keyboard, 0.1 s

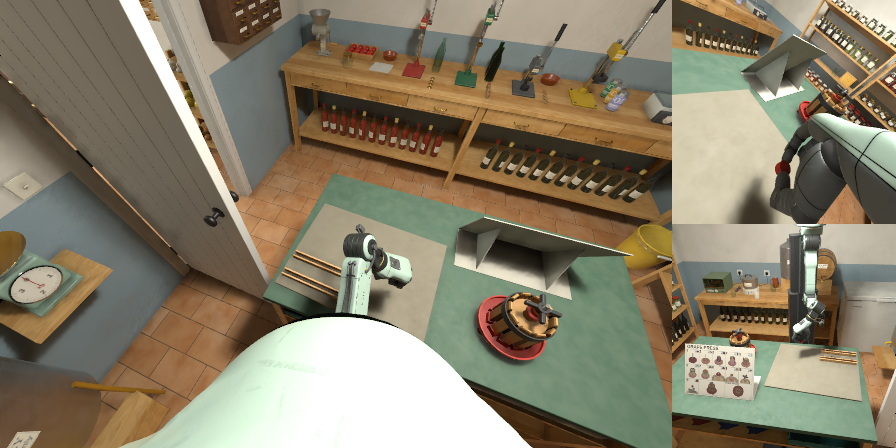R 177 805 371, -3 100 1, 100 3 -1, 6, tips 22 38 128, 26 72 130, 8 54 76, -14 51 67. Base. Camera 944, 0 80 60, 100 0 0

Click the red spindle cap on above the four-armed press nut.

> d26 r7 s8 k1 x6
